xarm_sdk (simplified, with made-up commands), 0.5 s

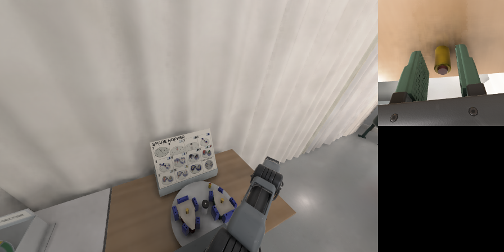R 321 -552 829, 0 0 -100, 100 6 0, 35. Base. Camera 22 132 1643, 78 -33 -54, -39 -92 0
arm.set_servo_cartesian([321.2, -552.4, 829.3, 180.0, -0.1, 93.4])
arm.set_gripper_position(318)
base.move(0.0, 0.0, 0.0)

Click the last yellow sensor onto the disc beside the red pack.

arm.set_servo_cartesian([321.7, -552.7, 820.2, 180.0, 0.0, 93.4])
arm.set_gripper_position(82)
base.move(0.2, 0.0, 0.0)
